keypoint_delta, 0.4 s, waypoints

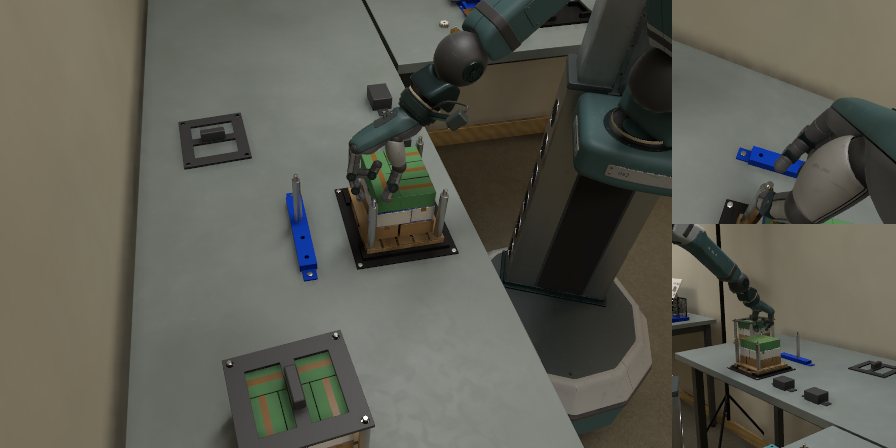R 55 629 664, -2 95 -32, -100 -1 6, 12, tips 15 28 124, 15 66 125, 7 44 74. Base. Camera 769, 0 72 69, 100 1 0

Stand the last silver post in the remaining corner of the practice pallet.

R453462498501513558493509543t500498501i499502501m500500500 B500500500
